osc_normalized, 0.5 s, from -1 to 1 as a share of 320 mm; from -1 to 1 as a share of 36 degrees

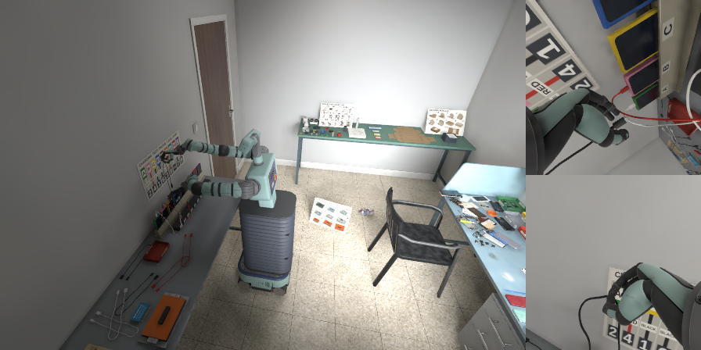R 615 230 1296, 24 71 -66, 94 0 34, 0, tips 15 32 91, 16 43 92, 6 37 54. L 609 242 996, -12 94 -31, -99 -12 0, 27, tips 13 -19 104, 17 -59 105, 3 -60 105. Base. Camera -317 1488 2147, 18 -81 -55, -98 -21 -1

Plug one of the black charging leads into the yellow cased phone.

[0.000, 0.000, 0.000, 0.000, 0.000, 0.000, 1.00, 0.000, 0.000, 0.000, 0.000, 0.000, 0.000, 0.000, 0.000, 0.000, -0.002, -0.005, -0.003, 0.000, 0.000, 0.000, 0.64, 0.000, -0.015, 0.002, -0.002, 0.024, 0.000, -0.001, 0.022, -0.001, 0.000, 0.000, 0.000]
